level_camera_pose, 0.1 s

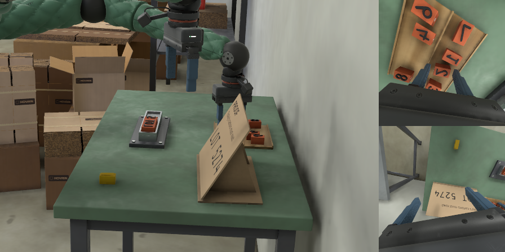R -6 347 1367, 0 100 0, -39 0 92, 110. L 146 591 1807, 0 100 0, -98 0 -22, 55. Camera 625, 1 32 95, 100 -4 0
R498587592500600500461500592110 L536648702500600500402500478055

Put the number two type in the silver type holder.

hold
